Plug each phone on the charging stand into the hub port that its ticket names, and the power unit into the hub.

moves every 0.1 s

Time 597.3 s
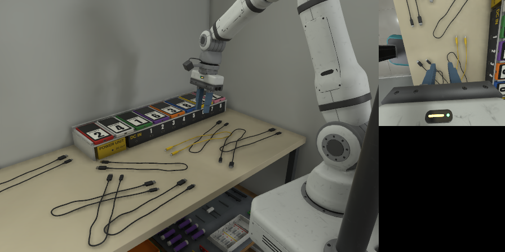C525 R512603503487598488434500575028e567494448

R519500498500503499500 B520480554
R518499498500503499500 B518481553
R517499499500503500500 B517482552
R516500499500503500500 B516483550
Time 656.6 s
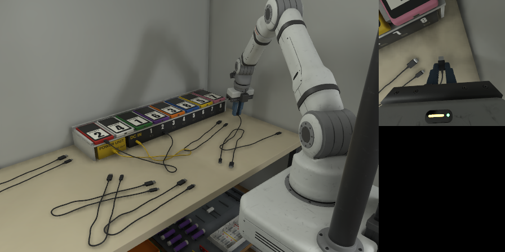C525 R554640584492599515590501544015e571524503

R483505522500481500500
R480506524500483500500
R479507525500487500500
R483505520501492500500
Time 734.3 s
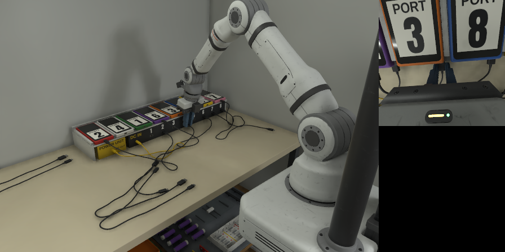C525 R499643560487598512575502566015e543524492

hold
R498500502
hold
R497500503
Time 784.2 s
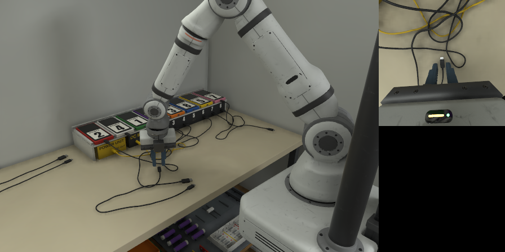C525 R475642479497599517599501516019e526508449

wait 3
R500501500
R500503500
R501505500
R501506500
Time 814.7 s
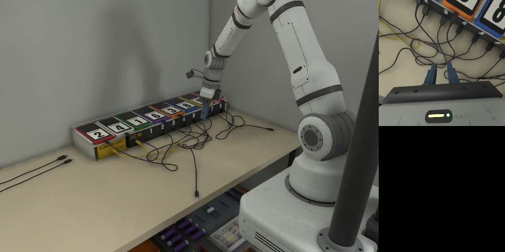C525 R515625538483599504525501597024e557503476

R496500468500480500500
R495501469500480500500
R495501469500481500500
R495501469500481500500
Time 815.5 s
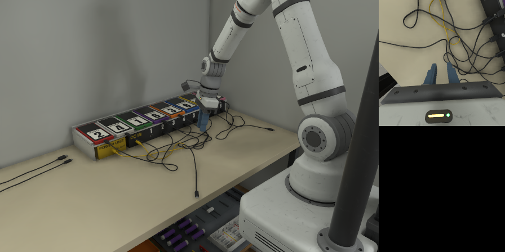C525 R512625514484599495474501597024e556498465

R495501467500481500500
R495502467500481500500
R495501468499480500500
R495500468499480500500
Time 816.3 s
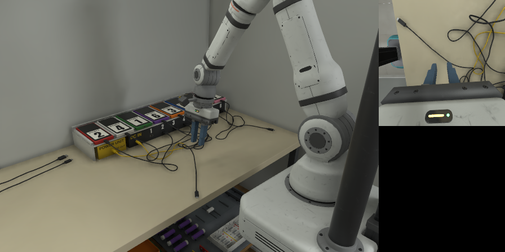C525 R508627489489599487428501569024e554495455

R495501468500480500500
R495502468500481500500
R495503468499481500500
R497504467499481500500
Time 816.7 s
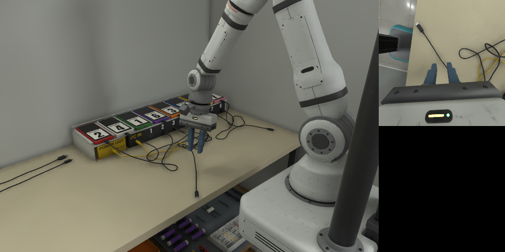C525 R505628474493599485410501544024e552494450

R499508464499480500500
R501512460500480500500
R502515457500481500500
R502516456500481501500
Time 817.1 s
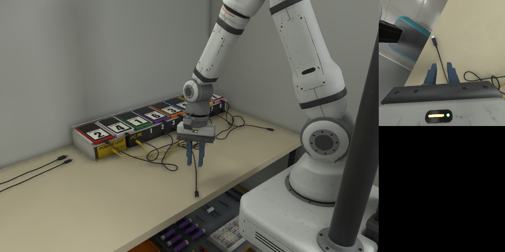C525 R505632459498599484402501518024e548494445

R502518460499483501500
R502519468499486500500
R501518482500492500500
R500514493
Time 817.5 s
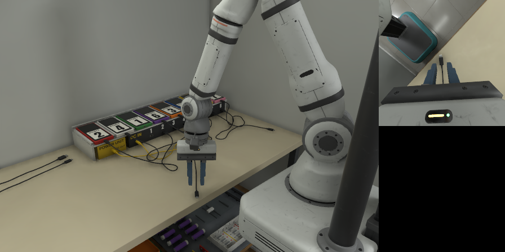C525 R506639446501599483400501499024e541497442

R500508499
R500503501499500500500
hold
hold
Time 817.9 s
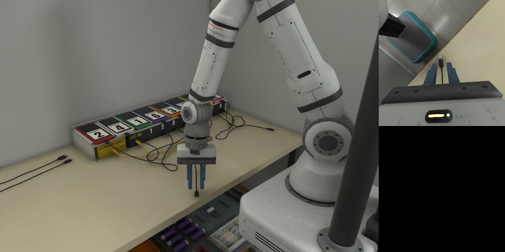C525 R506641446501598483400501498024e538498443

hold
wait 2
R500501500
R500502500
R500504499
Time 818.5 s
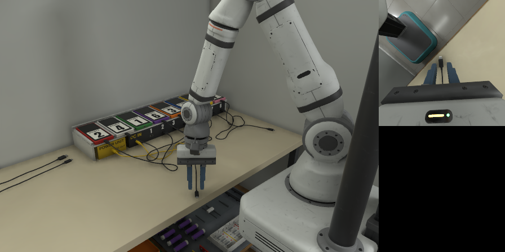C525 R506642446501598483400501499024e538498443

R500505499
R500506500
R501506500
R501507501
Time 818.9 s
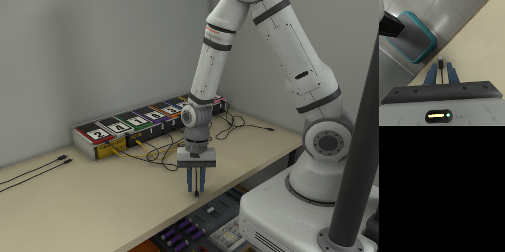C525 R506644446501598483400501499024e536499444

R501507500
R500506500
R500505499
R500504499
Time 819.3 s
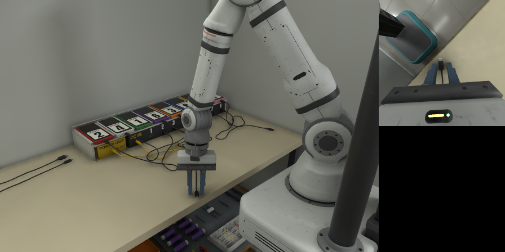C525 R506647445501598483400501499024e534501445

hold
hold
R500500500500500500476
hold
hold
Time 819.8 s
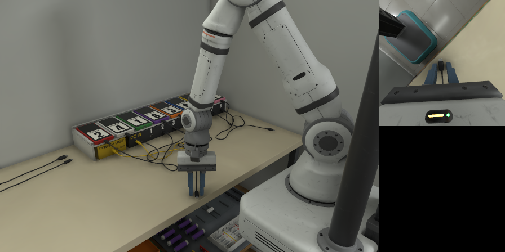C525 R506647445501598483400501499017e533501445

hold
hold
hold
R499495501500501500500
R499488502500504500500
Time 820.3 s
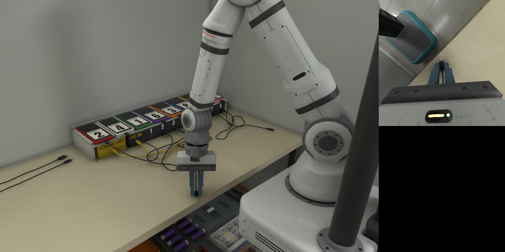C525 R506647446501598483400501499011e534501445

R500479505500508500500
R504474509500512500500
R508475517500515500500
R513479526500518500500
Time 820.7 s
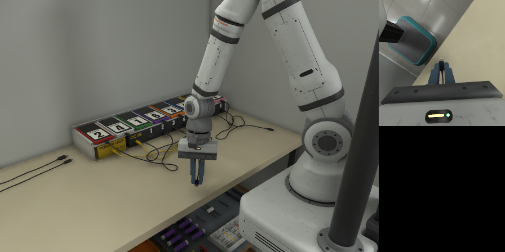C525 R507638449498598483401500514011e544495443

R517486534500519500500
R520490538500520500500
R521493538500520499500
R521494536501520499500
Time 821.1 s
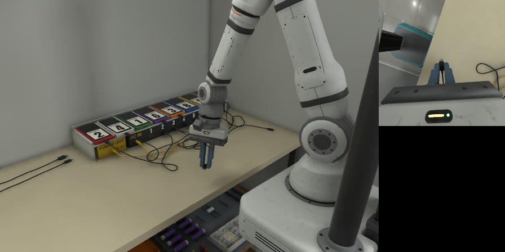C525 R513633462493598483407500537011e553493448

R521494535501519499500
R521494535501519500500
R520494537500519500500
R519494539500520500500
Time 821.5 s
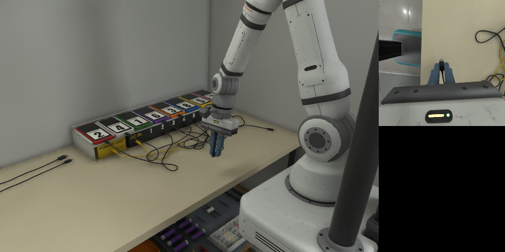C525 R523630478489598486422500563011e560492452

R517495540500520499500
R516496540501520499500
R514497540501519499500
R513497540500519500500
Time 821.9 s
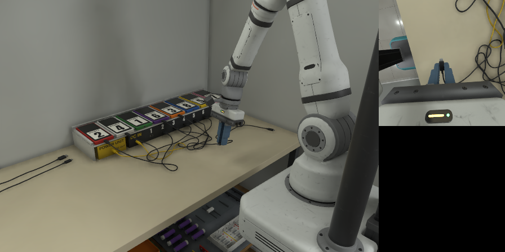C525 R529628494486598490443501582011e564492458

R512496541500519500500
R512496543500520500500
R512496543501520500500
R512495542501520500500
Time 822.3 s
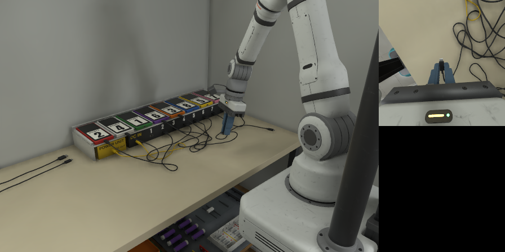C525 R534627511483598493467501594011e567494464

R512495542501519499500
R512495543500519499500
R510496544500519500500
R509497544500520500500
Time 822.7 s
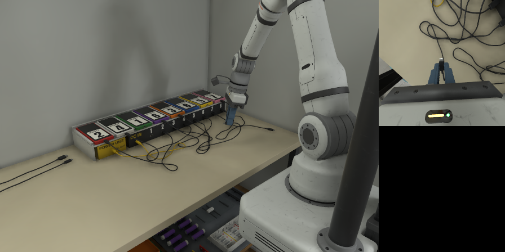C525 R539625528483598498493501600011e569497471

R506498543501520500500
R504499543501520500500
R501500543501520500500
R498500543500519500500
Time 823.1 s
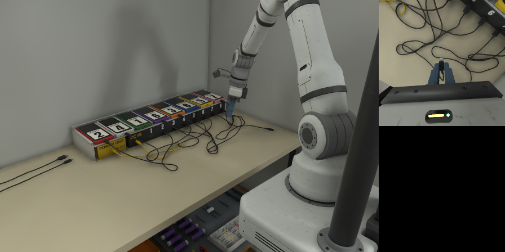C525 R541625545483598503521501598011e570502479

R495501543500519500500
R493502543500520500500
R492503541501520500500
R490504539501519500500
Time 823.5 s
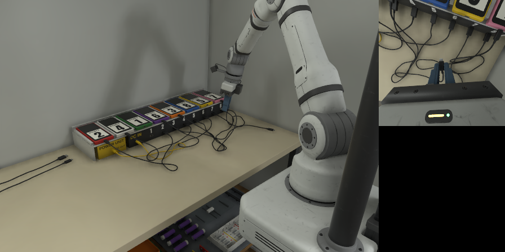C525 R539625560484599506544501590011e567509488

R486507536501519500500
R481510533500519500500
R479511531501517500500
R480509528501515500500
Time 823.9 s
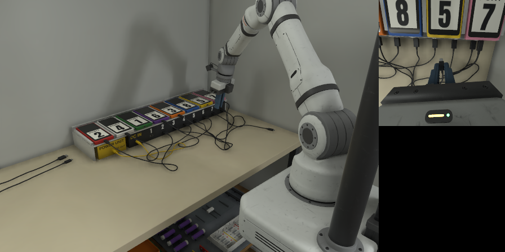C525 R532629576487599511567501574011e562519496

R485506520501510500500
R490504512500506500500
R495502505
hold
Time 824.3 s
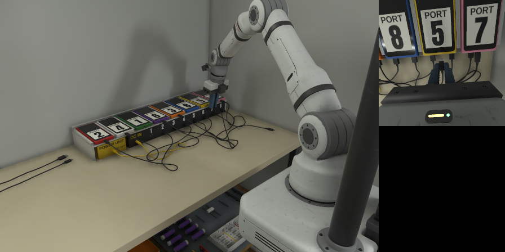C525 R527631582489599512575500566011e559524500

hold
hold
R497499501500500501500
R495498502
R495498502
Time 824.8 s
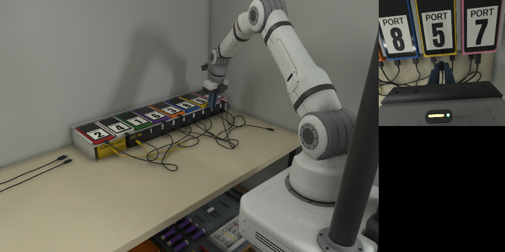C525 R526631583488598512575501566011e559525500

hold
hold
R500500501
hold
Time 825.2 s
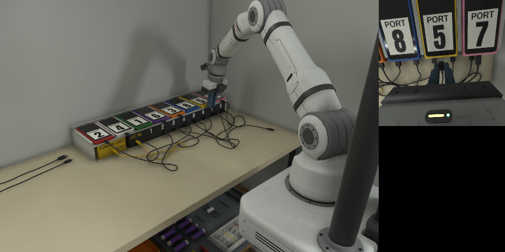C525 R525631583488598512575501566011e559525500

hold
R500499500
hold
hold
R500499500
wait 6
R499500501
hold
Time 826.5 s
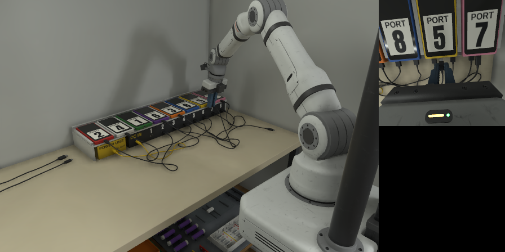C525 R525630583488598512575501566011e559525500

R498499502
R498499501
R498499501
R498500501
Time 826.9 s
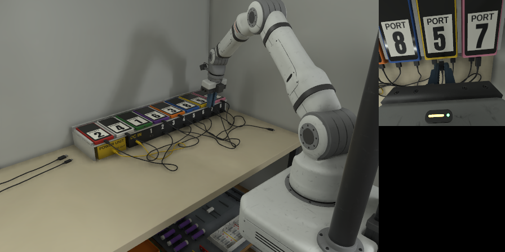C525 R525631584488599512575501566011e558526500

R498500502
hold
R497499503
hold
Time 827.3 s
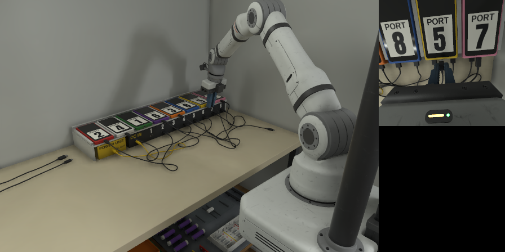C525 R525631584488599512575501566011e558526501

R496499503
R496499503
R495499504
hold
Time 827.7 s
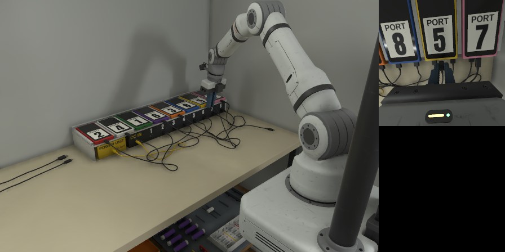C525 R524631584488599511575501566011e558527501

R494499504
hold
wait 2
R497500501
R498500500
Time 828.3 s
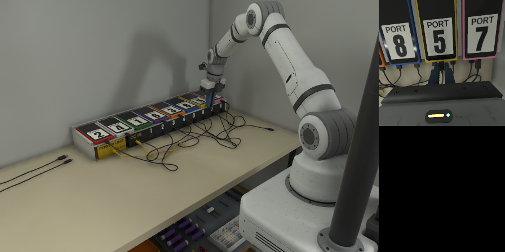C525 R524631585488599512575501566011e558527501

R499500499
R499500498501500501500
hold
hold
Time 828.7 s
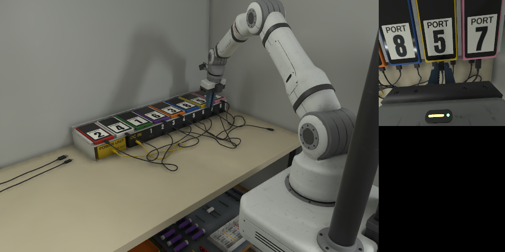C525 R524631585488598513575501566011e558526501

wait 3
R499500498500499500514
R499500498500499500513
hold
R500499499499500500500
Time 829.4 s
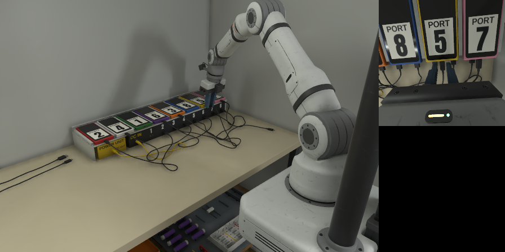C525 R523631584488598513575500566024e558526501

hold
hold
hold
hold
R501495499500500500535
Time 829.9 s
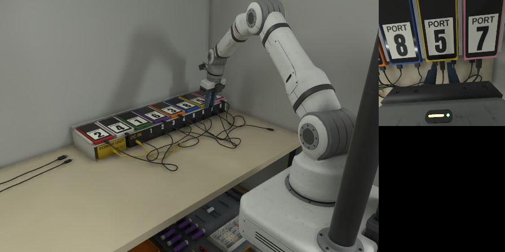C525 R524631584488598513575501566024e558526501

R502489497500501500500
R506484494500505500500
R510484491500510500500
R513488491500515500500
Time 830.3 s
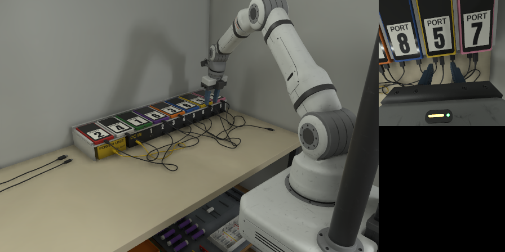C525 R526626582488598513579501561045e559522498

R515492491500519500500
R514496491500520500500
R514498490500520500500
R514499490500520500500
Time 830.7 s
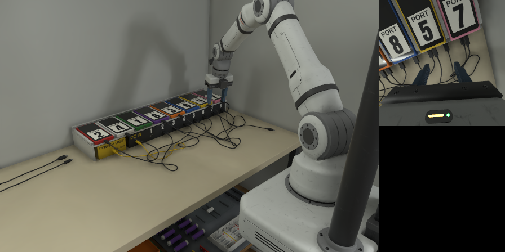C525 R531623579492598516592501538059e561517494

R515499490500520500500
R515499489500520500500
R515498489500520500500
R514499489500520500500
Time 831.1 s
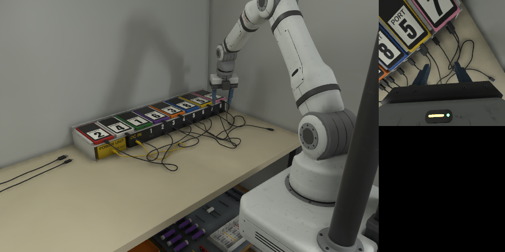C525 R537623574497598518599501511059e563513491

R515498490499519500500
R515498489499519500500
R515498488500520500500
R514498488500520500500
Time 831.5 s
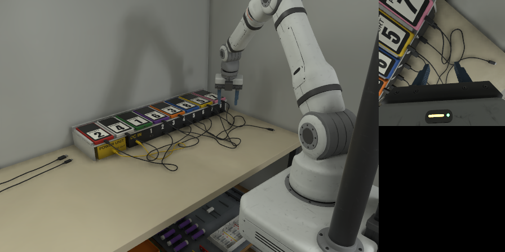C525 R543623570501598518599501484059e565510488

R513499489500520499500
R514499490500520499500
R514498489500520500500
R514498489500519500500
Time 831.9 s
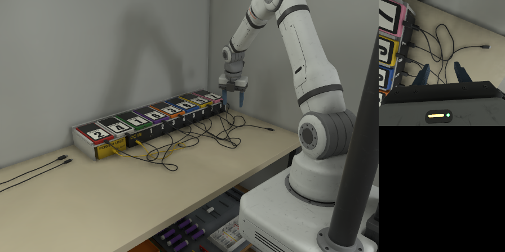C525 R549622566507598517590501457059e566508485

R514498490500519500500
R514499491500520500500
R515499492500520500500
R515501492499520500500
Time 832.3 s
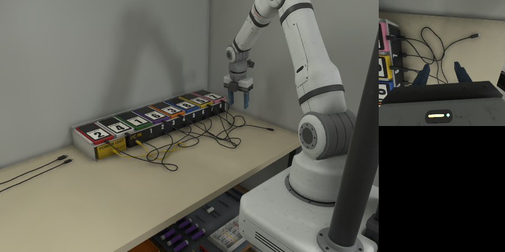C525 R554621562511598514575501434059e568506484

R514502492499520500500
R513503493500520500500
R513503495500519500500
R514504496500519500500
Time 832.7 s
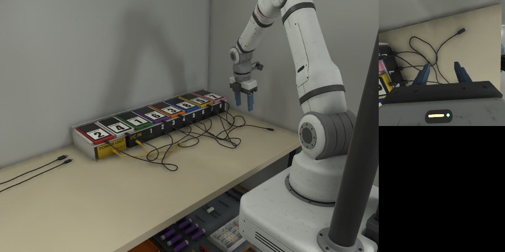C525 R559622559514598511557501418059e570506484

R514504496500520500500
R514504495500520500500
R514503495500520500500
R515503495500520500500
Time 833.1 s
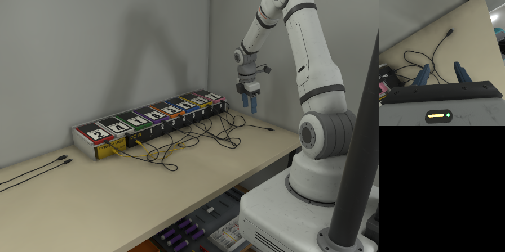C525 R566624557516598506530501404059e571506485

R514503496500520500500
R514503495500519500500
R515504495500519499500
R514504495500520499500
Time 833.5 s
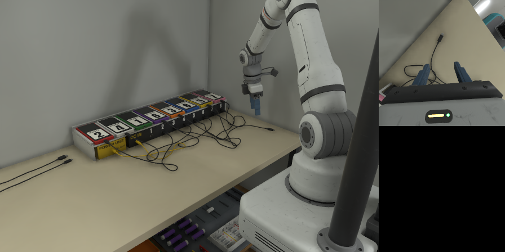C525 R572626555518598502503501400059e574507486

R513504495500520500500
R514506496500520500500
R516508496500520500500
R518513496500520500500
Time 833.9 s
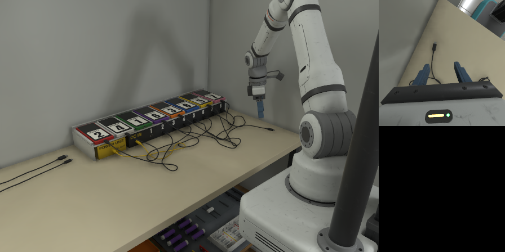C525 R577628554517598497475501403059e576508488

R519517496500519500500
R518524496500517500500
R515526498500514500500
R510524499500509500500
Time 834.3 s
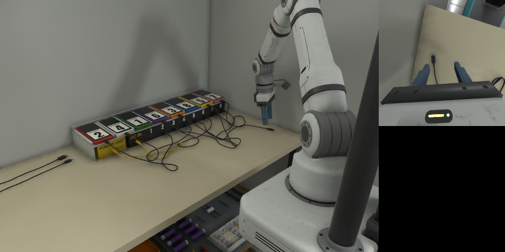C525 R584637552516598492452501412059e580512493

R505517500
R501509499
hold
hold
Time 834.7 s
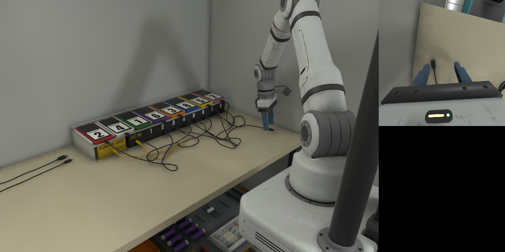C525 R585641552516598492449501414059e580514495

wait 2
R501500500
R501502501
R501504502
R501505503
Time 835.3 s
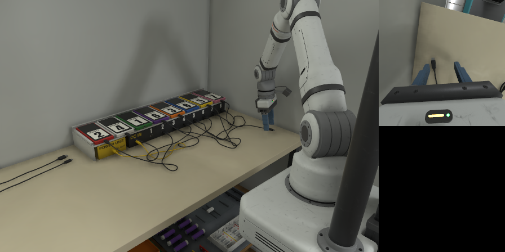C525 R586642552516598492449501414059e580515496

R502506502
R502506502500499500500
R501506502
R501505502
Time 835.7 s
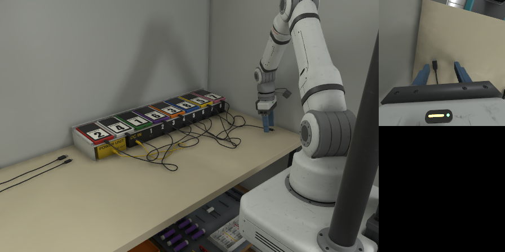C525 R586644553516598492450501413059e581517498

R500505500
R500504500
R500504499
hold
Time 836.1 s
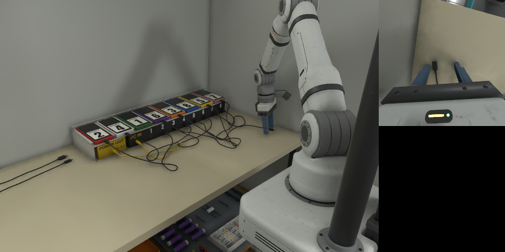C525 R586646553516598492450501413059e581518499

R500501499
hold
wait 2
R500500500500500500460
R500500500500500500460
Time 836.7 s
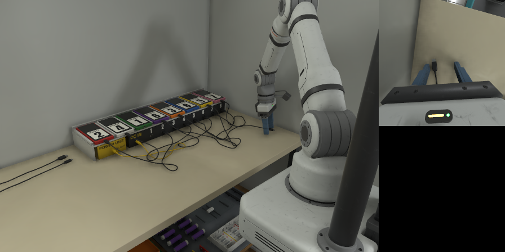C525 R586647553516598492450501413057e581518499

R500500500500500500460
R500500500500500500460
R500500500500500500461
hold
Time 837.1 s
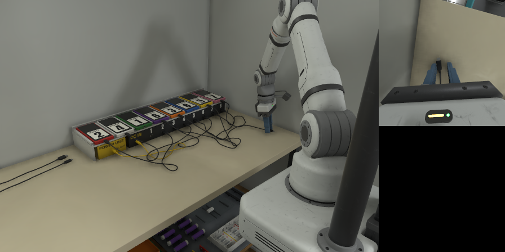C525 R586647553516598492450501413021e581518499

hold
hold
hold
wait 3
R499496499500499500500
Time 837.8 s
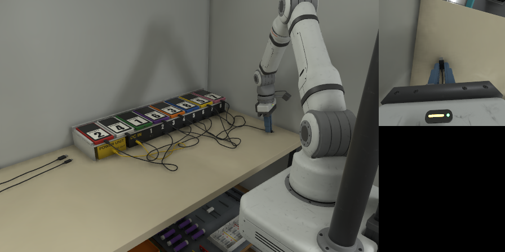C525 R586647553516598492450501413011e581518499

R498491497500496500500
R495483495500492500500
R492477494500489500500
R488475495500485500500
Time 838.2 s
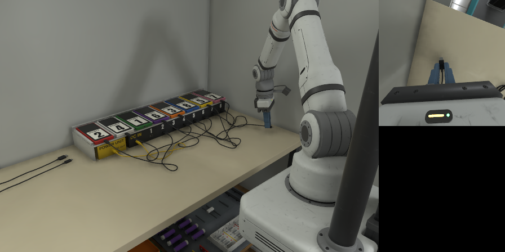C525 R584641552517598494459501409011e579514495

R486478496500482500500
R484483497499481500500
R484486498499481500500
R484489497500481500500
